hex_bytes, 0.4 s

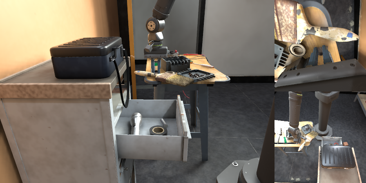R 83 276 956, 0 100 1, -98 0 19, 17. Camera 815, -2 37 93, 100 5 0

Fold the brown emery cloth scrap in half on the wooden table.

8077FB74B802805820D88
